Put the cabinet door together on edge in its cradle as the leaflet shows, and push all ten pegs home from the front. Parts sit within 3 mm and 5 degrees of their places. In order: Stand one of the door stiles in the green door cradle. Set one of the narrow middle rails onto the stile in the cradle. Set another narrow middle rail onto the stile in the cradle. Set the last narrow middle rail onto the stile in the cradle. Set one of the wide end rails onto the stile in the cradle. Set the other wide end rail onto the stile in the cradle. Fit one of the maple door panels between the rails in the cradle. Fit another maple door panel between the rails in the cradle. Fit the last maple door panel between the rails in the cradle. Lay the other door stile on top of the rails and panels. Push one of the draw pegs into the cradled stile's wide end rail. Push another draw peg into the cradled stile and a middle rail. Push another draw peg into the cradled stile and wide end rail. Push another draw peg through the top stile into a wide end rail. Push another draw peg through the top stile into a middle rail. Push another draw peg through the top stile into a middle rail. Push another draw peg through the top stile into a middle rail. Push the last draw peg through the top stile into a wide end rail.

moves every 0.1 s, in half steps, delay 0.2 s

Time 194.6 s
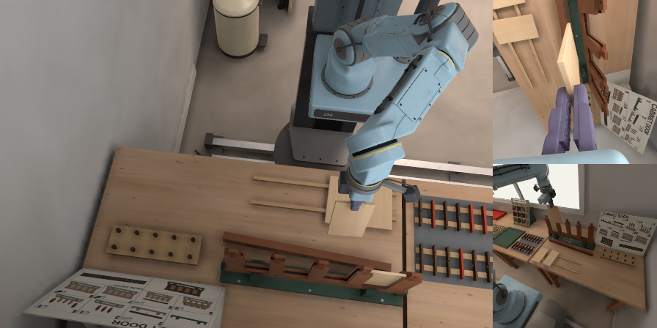C566 R552716323501599486490486402005e591681398

R497500469
R497502486
R499502496500500500500
R498500501
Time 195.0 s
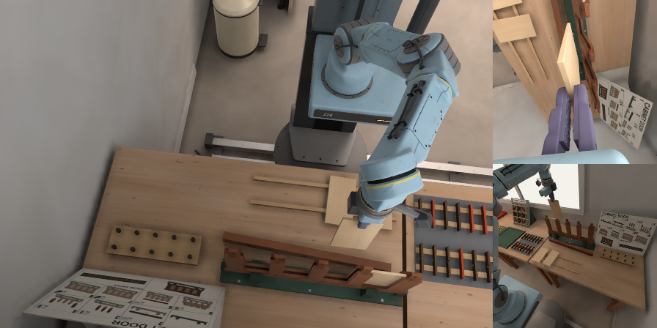C566 R552714315499599489489489401005e586687391

hold
R499502492
R495504474498502501500
R491510465497504503500
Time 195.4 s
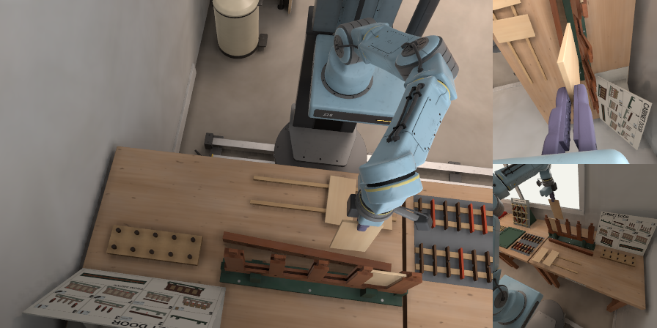C566 R552714315499599490489489401005e585688390

R494514466
R498512477498500501500
R497516486
R498516494
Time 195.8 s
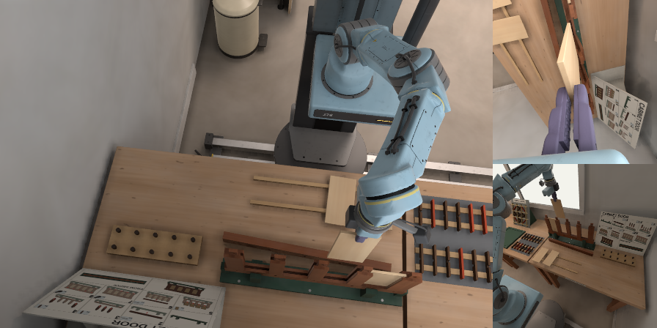C566 R551716308497599488487488402005e581693385

R501514497
R501514497
hold
hold
